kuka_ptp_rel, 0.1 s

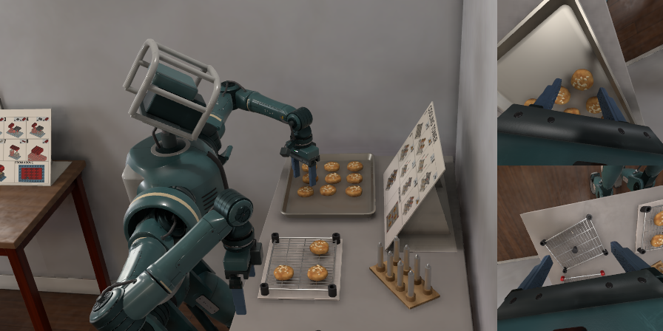R joints 40 92 -7 130 -66 114 -136, 266 -364 234, 0 0 -100, 0 100 0, 110. L joints 97 90 -101 127 -92 87 -98, 319 373 68, 0 -1 -100, -71 71 0, 68. Torso joints 357. Base. Camera 539 -1399 1127, -19 85 -49, 98 16 -11

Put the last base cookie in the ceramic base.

R: PTP_REL {A1 0.03, A2 0.07, A3 -0.03, A4 0.03, A5 0.04, A6 -0.05, A7 -0.01}
L: PTP_REL {A1 -1.56, A2 -0.21, A3 -0.98, A4 -0.50, A5 -1.46, A6 -2.10, A7 -0.12}
